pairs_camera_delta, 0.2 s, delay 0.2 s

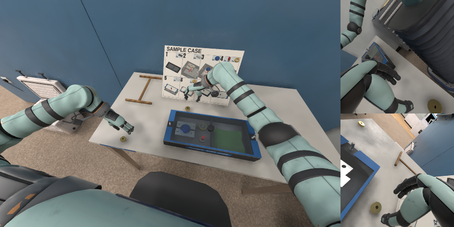R 117 -79 613, 2 60 80, -92 -29 24, 45, tips 12 10 105, 18 68 105, 3 68 105. L -210 76 512, 3 59 81, -96 -22 19, 46, tips 13 -10 104, 18 -69 105, 3 -69 105. Base. Head 14 49. Camera 1400, -2 -59 -80

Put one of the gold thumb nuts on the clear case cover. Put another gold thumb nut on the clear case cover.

R: position x=-13 y=+19 z=+35 rotation rx=+0.3 ry=+0.0 rz=+0.2 grip=+1 thumb thumb_x=+0 thumb_y=+0 thumb_z=+0 index index_x=+0 index_y=+0 index_z=+0 middle middle_x=+0 middle_y=+0 middle_z=+0 | L: position x=-27 y=+26 z=+30 rotation rx=-0.1 ry=+0.2 rz=+1.1 grip=-1 thumb thumb_x=+0 thumb_y=-1 thumb_z=+0 index index_x=+0 index_y=+0 index_z=+0 middle middle_x=+0 middle_y=+0 middle_z=+0 | base forward=+0 left=+0 turn_left=+0.0
